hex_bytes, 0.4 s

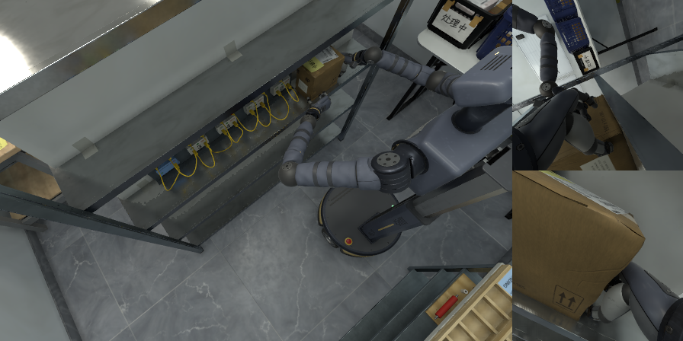R 316 1093 959, -31 95 -3, -62 -17 76, 32, tips 14 15 124, 14 80 125, 6 44 75, -10 40 66, -21 39 60. L 225 1096 808, -17 34 92, -98 0 -18, 50, tips 15 -1 124, 15 -89 126, 7 -44 74, -10 -40 67, -21 -39 60. Base. Camera 2026, -7 93 36, 100 8 0

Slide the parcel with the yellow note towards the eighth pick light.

8137FE80580C8077CEAA48008008008057F17FF80080080080080080080080080080E8027E37DB8007F6A7C8077D6804800800800800800800800800800800800800800800800
